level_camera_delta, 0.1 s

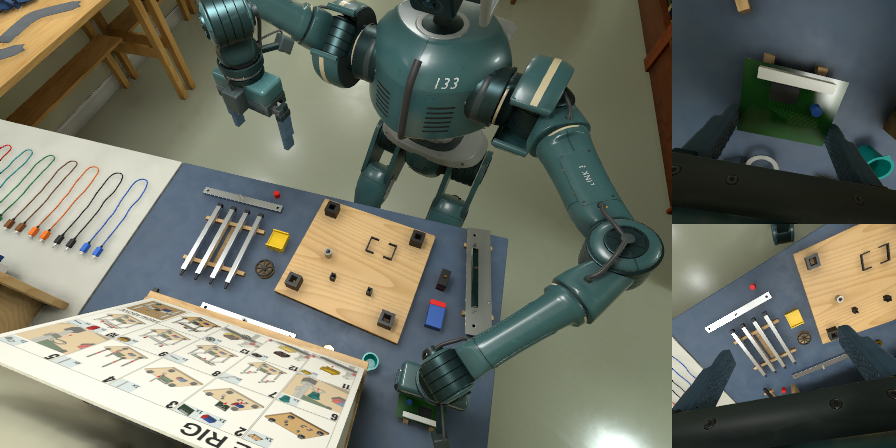R -166 480 498, 0 100 0, 84 0 -55, 110. L 124 775 79, 0 100 0, -96 0 29, 89. Base. Camera 805, -5 86 51, 100 6 0

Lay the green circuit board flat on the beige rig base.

R500500500 L489476530496503503490 B500500500
